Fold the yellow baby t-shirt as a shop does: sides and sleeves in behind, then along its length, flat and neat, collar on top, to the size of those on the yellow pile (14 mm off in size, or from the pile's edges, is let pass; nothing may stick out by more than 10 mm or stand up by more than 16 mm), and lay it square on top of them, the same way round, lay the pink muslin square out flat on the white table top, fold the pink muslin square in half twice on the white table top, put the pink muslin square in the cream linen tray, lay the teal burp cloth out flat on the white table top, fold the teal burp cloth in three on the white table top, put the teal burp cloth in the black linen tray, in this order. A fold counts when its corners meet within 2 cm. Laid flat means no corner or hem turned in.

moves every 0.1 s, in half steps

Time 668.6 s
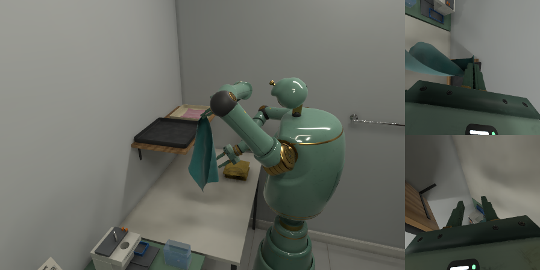C526 R514702568416554493555582483040e596648629 L496610524416554493447422533002e516573460

hold
hold
hold
hold
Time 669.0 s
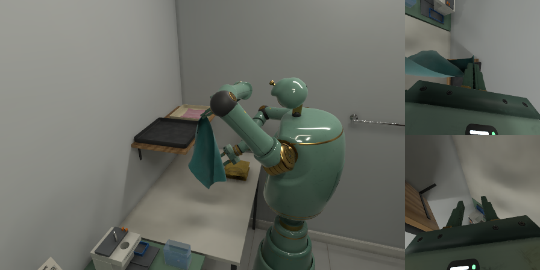C526 R514702568416554493555582483040e596648629 L496610524416554493447422533002e516573460

hold
hold
hold
hold
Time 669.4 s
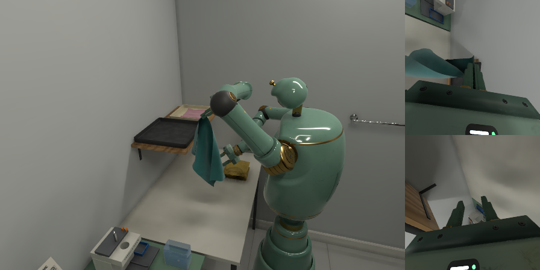C526 R514702568416554493555582483040e596648629 L496610524416554493447422533002e516573460

hold
hold
hold
hold
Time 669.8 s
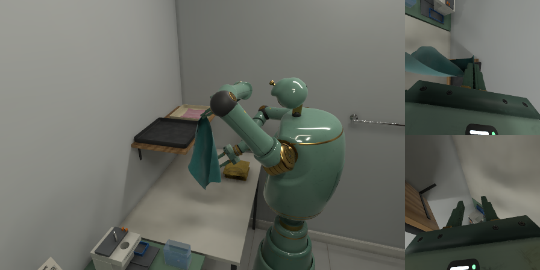C526 R514702568416554493555582483040e596648629 L496610524416554493447422533002e516573460

hold
hold
hold
hold
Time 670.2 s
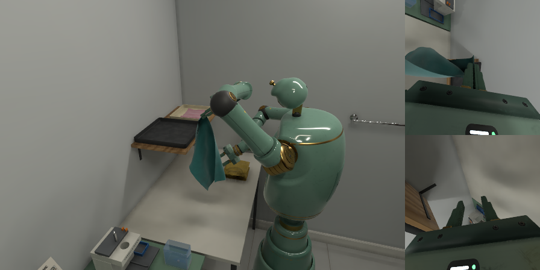C526 R514702568416554493555582483040e596648629 L496610524416554493447422533002e516573460

hold
hold
hold
hold
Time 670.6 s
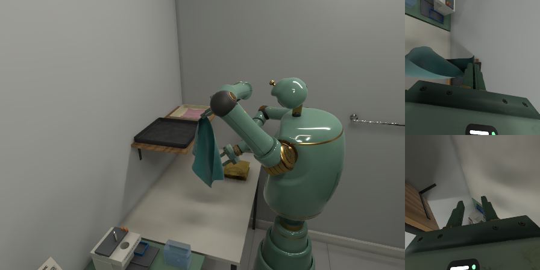C526 R514702568416554493555582483040e596648629 L496610524416554493447422533002e516573460

hold
hold
hold
hold
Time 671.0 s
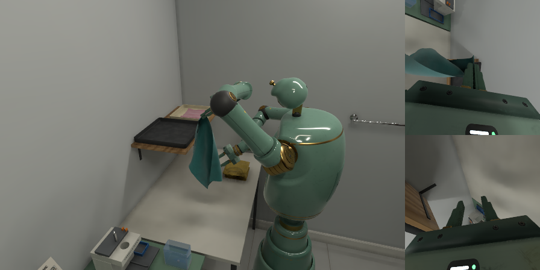C526 R514702568416554493555582483040e596648629 L496610524416554493447422533002e516573460

hold
hold
hold
hold
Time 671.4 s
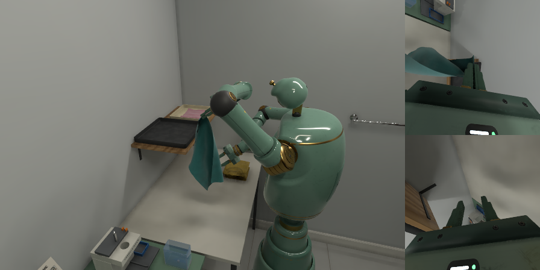C526 R514702568416554493555582483040e596648629 L496610524416554493447422533002e516573460

hold
hold
hold
hold
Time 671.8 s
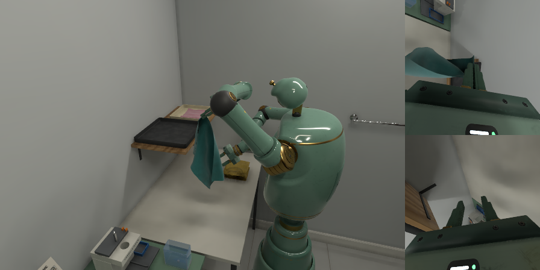C526 R514702568416554493555582483040e596648629 L496610524416554493447422533002e516573460

hold
hold
hold
hold
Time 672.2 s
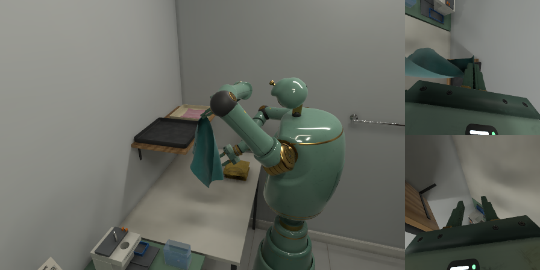C526 R514702568416554493555582483040e596648629 L496610524416554493447422533002e516573460

hold
hold
hold
hold
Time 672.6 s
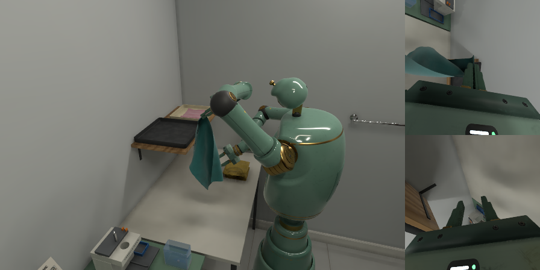C526 R514702568416554493555582483040e596648629 L496610524416554493447422533002e516573460

hold
hold
hold
B499501508
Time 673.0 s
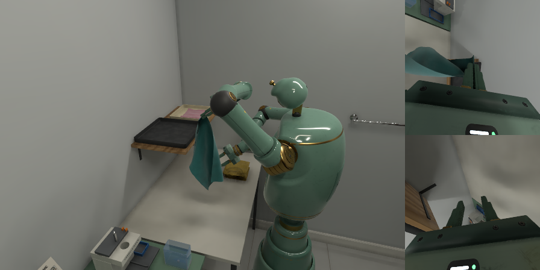C526 R514702568416554493555582483040e596648629 L496610524416554493447422533002e516573460

B495504524
B492506541
B490507554
B488508560
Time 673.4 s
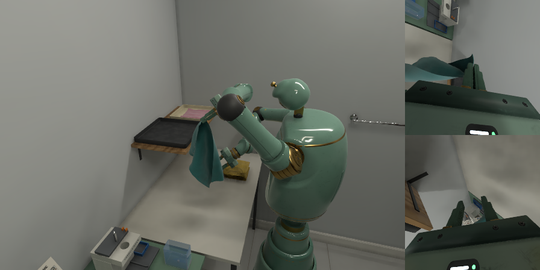C526 R509702553418554483556582489040e584648624 L496610508417554484444422527002e522573446

L502498501 B489508557
B491507546
B494504529
hold
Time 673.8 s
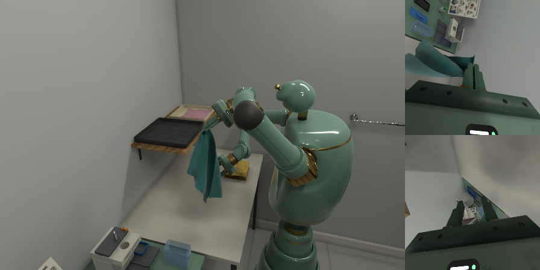C526 R505702535421554473557582497040e570648615 L498610488420554473441422520002e533573431

hold
hold
hold
hold
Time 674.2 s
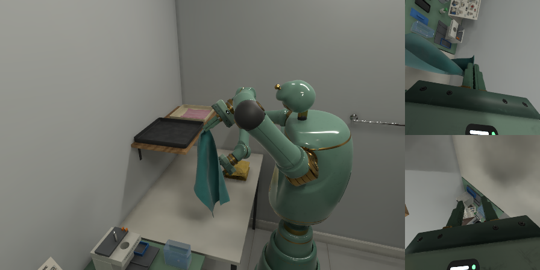C526 R505702535421554472557582497040e570648615 L498610489420554473441422520002e533573431

hold
hold
hold
hold
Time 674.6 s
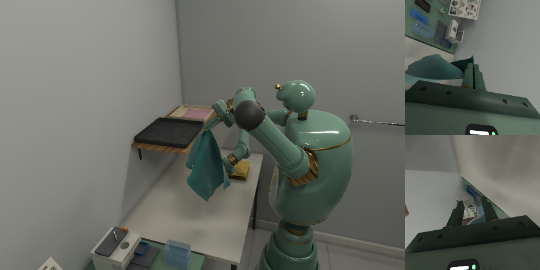C526 R505702535421554472557582497040e570648615 L498610489420554473441422520002e533573431

hold
hold
hold
hold
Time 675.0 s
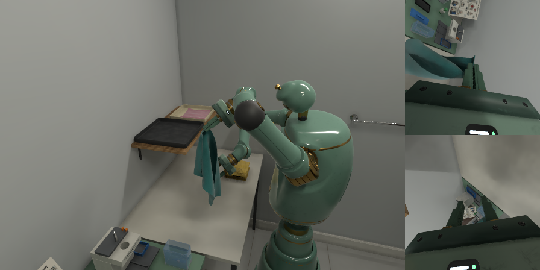C526 R505702535421554472557582497040e570648615 L498610489420554473441422520002e533573431

hold
hold
R508500503494504498500 L502502501502498497500
R515502507488508497500 L501504503507498493500
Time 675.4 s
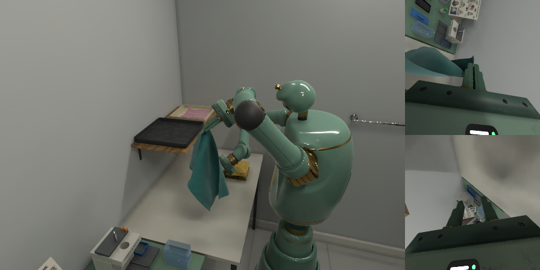C526 R506702535421554472558582495040e571648615 L498610489421555473440422519002e533573431

R520502510483510496500 L501506503509498489500
R521502511481512497505 L499508502509498489500
R523502512479514496500 L501508503510496488500
R525504514477516495500 L501508503511496486500
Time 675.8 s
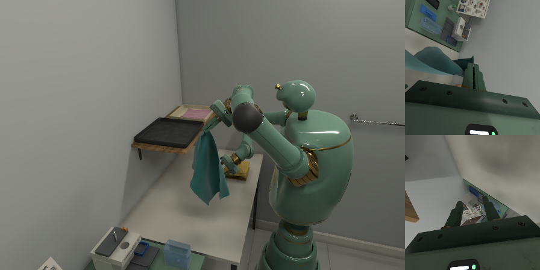C526 R510703538420553472559578478045e576653618 L498612489426563475433427512002e532575430

R526502515474516495500 L501510503511496486500
R526504515474516495505 L500512504514496485500
R526504515474516495500 L500510504514496485500
R526504515474516495500 L500510504514496483500
